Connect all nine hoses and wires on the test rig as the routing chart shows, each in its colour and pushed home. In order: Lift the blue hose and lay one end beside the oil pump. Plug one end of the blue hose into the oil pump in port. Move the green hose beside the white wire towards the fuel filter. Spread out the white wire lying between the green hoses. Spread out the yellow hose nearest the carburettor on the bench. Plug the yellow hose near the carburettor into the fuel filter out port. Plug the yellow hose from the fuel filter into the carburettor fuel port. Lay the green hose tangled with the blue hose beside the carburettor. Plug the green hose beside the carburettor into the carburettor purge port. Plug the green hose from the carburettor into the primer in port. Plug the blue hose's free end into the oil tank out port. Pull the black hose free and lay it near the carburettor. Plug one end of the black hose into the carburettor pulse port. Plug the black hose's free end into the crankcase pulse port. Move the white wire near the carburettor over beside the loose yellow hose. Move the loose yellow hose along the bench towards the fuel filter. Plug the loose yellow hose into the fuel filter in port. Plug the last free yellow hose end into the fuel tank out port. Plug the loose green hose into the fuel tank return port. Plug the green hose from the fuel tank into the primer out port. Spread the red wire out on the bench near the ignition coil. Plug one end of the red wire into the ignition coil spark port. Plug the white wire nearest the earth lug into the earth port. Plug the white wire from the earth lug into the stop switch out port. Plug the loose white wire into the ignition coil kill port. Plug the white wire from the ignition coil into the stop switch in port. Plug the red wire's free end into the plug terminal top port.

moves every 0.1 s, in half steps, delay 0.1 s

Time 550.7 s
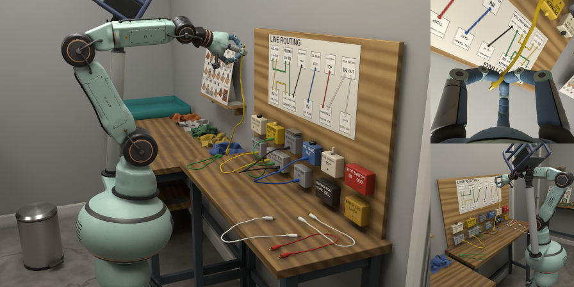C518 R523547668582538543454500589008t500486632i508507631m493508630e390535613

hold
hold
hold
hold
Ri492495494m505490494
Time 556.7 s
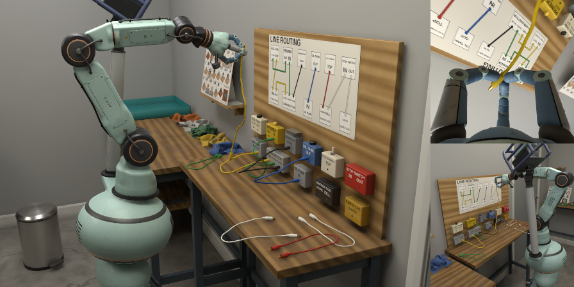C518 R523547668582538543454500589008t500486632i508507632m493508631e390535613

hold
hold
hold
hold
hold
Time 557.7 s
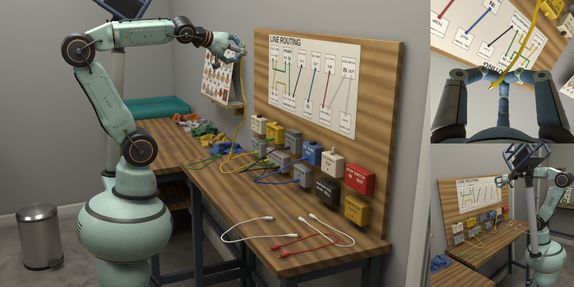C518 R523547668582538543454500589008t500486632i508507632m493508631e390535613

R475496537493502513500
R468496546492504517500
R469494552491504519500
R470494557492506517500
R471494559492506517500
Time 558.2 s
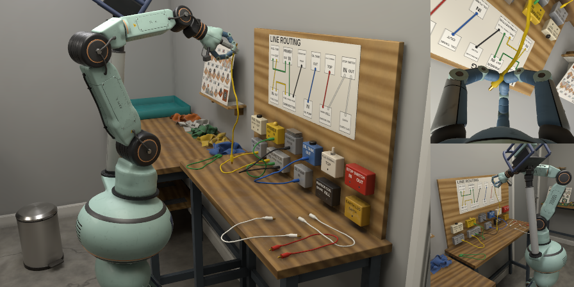C518 R515547680577552538456500590007t500486632i508507632m493508631e403534598

R473494559492504515500
R475498560492504515500
R477500562495504513500t500507496i497497497m505490493
R478502565495504511500t500507497i498498499m504490494
R480504565496504509500t500506497
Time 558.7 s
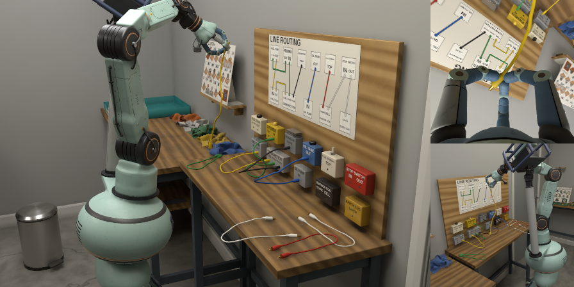C518 R508546696571564531460500592008t500486632i508507632m493508631e426530600

R483504564496502509500
R486504565498502508500
R488504565498504508500
R491506564498504508500
R499508565499502506500
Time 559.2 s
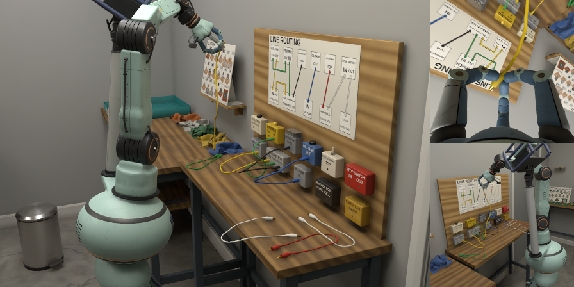C518 R503547713566570526464500593008t500486632i508507632m493508631e436527615

R505508563499502504500
R514506561500502502500
R520506560
R529508558500502498500
R536508554
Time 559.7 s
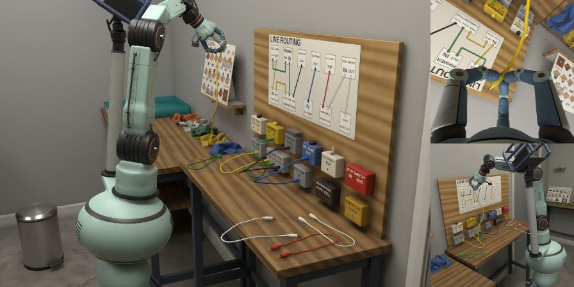C518 R507549730565572523466500594008t500486632i508507632m493508631e441527633

R540506547503500497500
R543506543503498495500i499498498
R545508542504500493500t500508496i497497498m505490493
R547510542i496497497m506489492
R547508544501500494500t500509495i495496496m507489491
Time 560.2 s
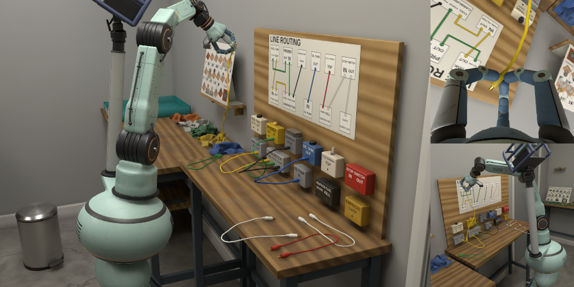C518 R518552743567570524466500594008t500486632i508507632m493508631e446530648

R545508542501498494500t500506497i499498499m504491494
R535506533503498495500t500507496i497497498m505490493
R524504520503500497500i498498498
R512502509i499498498m504490493
R503500503500500498500
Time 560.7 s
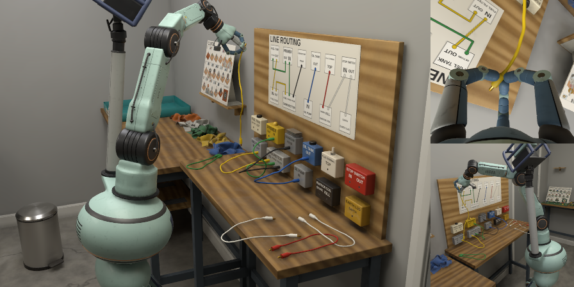C518 R528553752570567525466500594008t500486632i508507632m493508631e451535659

hold
hold
hold
hold
hold
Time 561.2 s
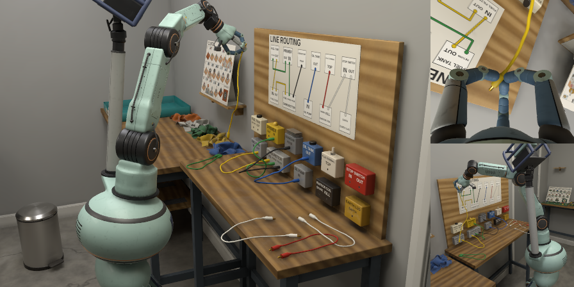C518 R528553752570567525466500594008t500486632i508507632m493508631e451535659

hold
hold
hold
hold
hold
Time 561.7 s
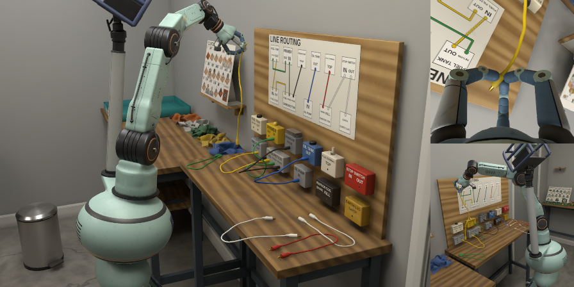C518 R528553752570567525466500594008t500486632i508507632m493508631e451535659

hold
hold
hold
hold
hold
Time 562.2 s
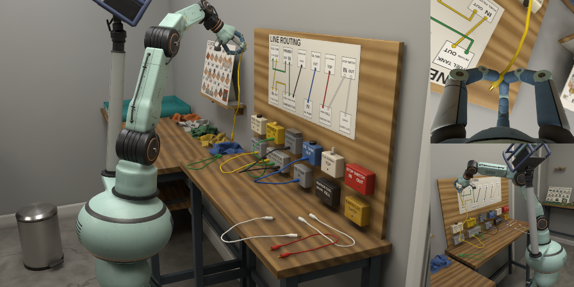C518 R528553752570567525466500594008t500486632i508507632m493508631e451535659

hold
hold
hold
hold
hold
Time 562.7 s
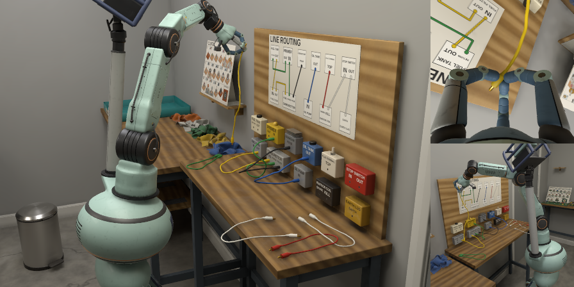C518 R528553752570567525466500594008t500486632i508507632m493508631e451535659

hold
Ri499499500m505490493
hold
hold
hold
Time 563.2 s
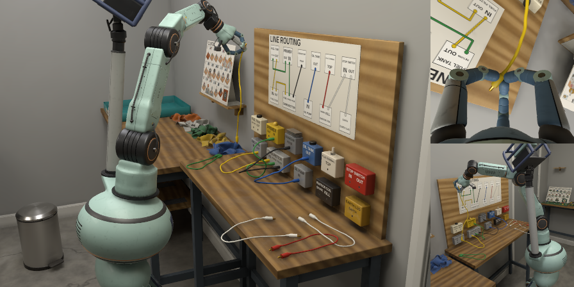C518 R528553752570567525466500594008t500486632i508507632m493508631e451535659

hold
hold
hold
hold
hold
